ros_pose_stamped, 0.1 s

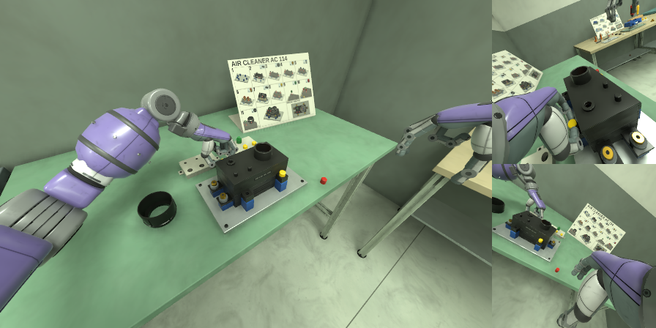R 438 -348 1052, 0 0 -100, 90 44 0, 75, tips 15 2 124, 24 92 125, 6 91 125, -10 40 66. L 576 67 925, -16 -15 -98, -57 82 -3, 5, tips 18 -32 106, 18 -60 108, 6 -44 66, -10 -42 59. Base. Head 0 41. Camera 186 0 1267, 75 0 -66, 0 -100 0
right_pose: {position: {x: 0.4383, y: -0.3485, z: 1.0518}, orientation: {x: -0.528, y: -0.849, z: 0.000, w: 0.001}}
right_gripper: {position: 0.0746}
right_thumb: {thumb_x: 0.0148, thumb_y: 0.0019, thumb_z: 0.1244}
right_index: {index_x: 0.0239, index_y: 0.0917, index_z: 0.1254}
right_middle: {middle_x: 0.0062, middle_y: 0.0914, middle_z: 0.1254}
right_ring: {ring_x: -0.0099, ring_y: 0.0401, ring_z: 0.0658}
left_pose: {position: {x: 0.5761, y: 0.0669, z: 0.9246}, orientation: {x: 0.293, y: -0.950, z: 0.047, w: 0.100}}
left_gripper: {position: 0.0052}
left_thumb: {thumb_x: 0.0175, thumb_y: -0.0319, thumb_z: 0.1060}
left_index: {index_x: 0.0183, index_y: -0.0604, index_z: 0.1081}
left_middle: {middle_x: 0.0064, middle_y: -0.0439, middle_z: 0.0662}
left_ring: {ring_x: -0.0099, ring_y: -0.0421, ring_z: 0.0589}
base: {forward: 0.0000, left: 0.0000, turn_left: 0.000}
head: {pan: 0.002, tilt: 0.720}

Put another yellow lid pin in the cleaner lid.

right_pose: {position: {x: 0.4385, y: -0.3483, z: 1.0520}, orientation: {x: -0.528, y: -0.849, z: 0.000, w: 0.001}}
right_gripper: {position: 0.0747}
right_thumb: {thumb_x: 0.0149, thumb_y: 0.0020, thumb_z: 0.1244}
right_index: {index_x: 0.0239, index_y: 0.0918, index_z: 0.1254}
right_middle: {middle_x: 0.0062, middle_y: 0.0915, middle_z: 0.1254}
right_ring: {ring_x: -0.0099, ring_y: 0.0401, ring_z: 0.0659}
left_pose: {position: {x: 0.5761, y: 0.0669, z: 0.9173}, orientation: {x: 0.293, y: -0.950, z: 0.046, w: 0.101}}
left_gripper: {position: 0.0020}
left_thumb: {thumb_x: 0.0172, thumb_y: -0.0332, thumb_z: 0.1051}
left_index: {index_x: 0.0183, index_y: -0.0562, index_z: 0.1061}
left_middle: {middle_x: 0.0064, middle_y: -0.0439, middle_z: 0.0663}
left_ring: {ring_x: -0.0099, ring_y: -0.0421, ring_z: 0.0590}
base: {forward: -0.0001, left: -0.0001, turn_left: 0.000}
